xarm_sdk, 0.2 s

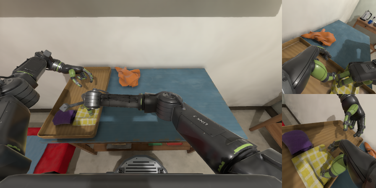R 411 305 813, -6 24 -97, 86 51 8, 77, tips 15 2 125, 23 94 126, 6 93 125, -10 40 66, -21 39 59. L 530 328 893, -57 -53 -63, -75 65 13, 50, tips 15 -15 124, 24 -79 125, 7 -79 125, -10 -40 66, -21 -39 60. Base. Head 0 51. Camera 99 4 1332, 62 0 -78, 0 -100 0
right.set_servo_cartesian([411.5, 304.8, 812.5, 175.4, -13.8, 121.7])
right.set_gripper_position(681)
right.move_thumb(15.1, 1.8, 124.5)
right.move_index(23.4, 94.3, 125.5)
right.move_middle(6.1, 93.1, 125.2)
right.move_ring(-9.6, 40.2, 65.6)
right.move_little(-21.0, 38.7, 59.4)
left.set_servo_cartesian([530.3, 327.7, 893.2, 168.0, -50.0, -121.8])
left.set_gripper_position(439)
left.move_thumb(15.2, -14.7, 124.4)
left.move_index(23.7, -79.1, 125.3)
left.move_middle(6.5, -79.4, 125.3)
left.move_ring(-9.7, -40.1, 66.2)
left.move_little(-20.8, -39.0, 59.6)
base.move(0.0, 0.0, 0.0)
head.move(0.1, 51.5)

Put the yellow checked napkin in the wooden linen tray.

right.set_servo_cartesian([398.0, 300.9, 811.9, 178.2, -15.1, 114.5])
right.set_gripper_position(683)
right.move_thumb(14.7, 1.7, 124.0)
right.move_index(23.4, 94.1, 125.5)
right.move_middle(6.2, 93.0, 125.2)
right.move_ring(-9.7, 40.2, 65.4)
right.move_little(-21.3, 39.2, 59.1)
left.set_servo_cartesian([530.5, 327.7, 893.3, 168.0, -50.0, -121.7])
left.move_thumb(15.3, -14.4, 124.4)
left.move_index(23.6, -79.2, 125.3)
left.move_middle(6.5, -78.9, 125.6)
left.move_ring(-9.8, -39.9, 66.1)
left.move_little(-21.3, -38.7, 59.2)
base.move(0.0, 0.2, 0.0)
head.move(0.1, 51.4)
